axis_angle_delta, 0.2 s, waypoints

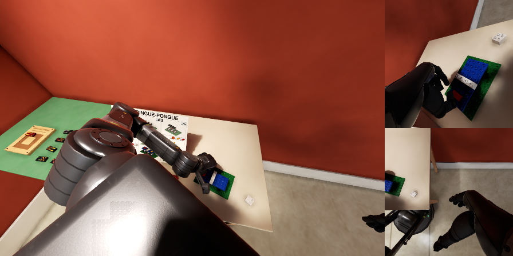R 332 -330 312, -57 29 -77, 81 8 -57, 96, tips 15 -12 123, 21 106 124, 4 106 125, -13 107 122, -28 104 102. L 261 135 101, 0 0 -100, -96 29 0, 6, tips 18 -32 107, 18 -62 108, 7 -44 74, -10 -41 66, -21 -39 59. Base. Head 40 52. Camera 48 47 723, 47 40 -79, 64 -77 0

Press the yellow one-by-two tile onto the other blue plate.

right position: 0.0 0.0 0.0; rotation: 0.70 0.71 0.07 0.1
left position: 0.0 0.0 0.0; rotation: 0.32 -0.23 -0.92 0.1; gripper: 0.5; thumb: 0.0 0.0 0.0; index: 0.0 0.1 0.0; middle: 0.0 0.0 0.0; ring: 0.0 0.0 0.0; little: 0.0 0.0 0.0
base: 0.0 0.0 0.0
